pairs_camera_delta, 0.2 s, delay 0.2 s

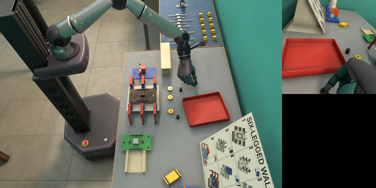R 275 -57 1146, 51 65 56, -38 75 -53, 4, tips 15 33 124, 16 59 126, 7 44 67, -10 42 59, -21 40 54. Base. Camera 972, -12 -57 -81

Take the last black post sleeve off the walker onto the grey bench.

position x=+29 y=+1 z=+15 rotation rx=-4.5 ry=+16.2 rz=-6.5 grip=-4 thumb thumb_x=+0 thumb_y=+4 thumb_z=-1 index index_x=+0 index_y=-5 index_z=-1 middle middle_x=+0 middle_y=+0 middle_z=-1 ring ring_x=+0 ring_y=+0 ring_z=-1 little little_x=+1 little_y=+0 little_z=+0 | base forward=+0 left=+0 turn_left=+0.0
